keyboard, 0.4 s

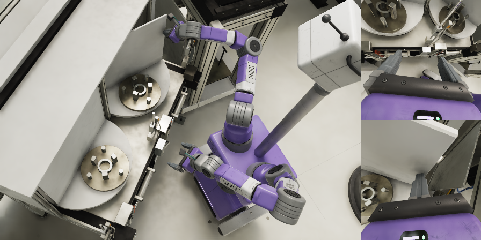R 79 1263 1110, -50 71 50, 46 -27 84, 0. L 146 1317 485, -51 73 46, 56 -13 82, 94. Camera 2221, 11 89 44, 99 -12 0

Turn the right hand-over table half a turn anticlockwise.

R> a17 w19 i2 q3 j1 z5 L> a2 r3 s9 k1 q1
